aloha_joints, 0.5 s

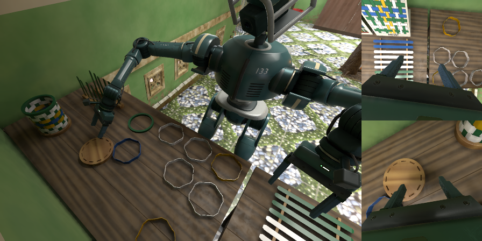R joints 78 77 -94 92 -121 46 49, 539 -505 76, 57 -19 -80, -31 -95 0, 85. L joints 128 59 -107 106 -79 81 31, 487 268 319, 38 -10 -92, -25 -97 0, 90. Torso joints 349. Base. Camera 761 125 732, -57 -37 -74, -56 83 2
[2.235, 1.036, -1.860, 1.848, -1.384, 1.416, 0.548, 0.81, 1.362, 1.342, -1.641, 1.610, -2.116, 0.805, 0.851, 0.77, 0.349, 0.000, 0.000, 0.000]

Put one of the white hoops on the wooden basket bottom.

[2.234, 1.037, -1.861, 1.850, -1.386, 1.414, 0.549, 0.81, 1.431, 1.213, -1.658, 1.814, -2.008, 1.022, 0.804, 0.77, 0.350, 0.000, 0.000, 0.000]
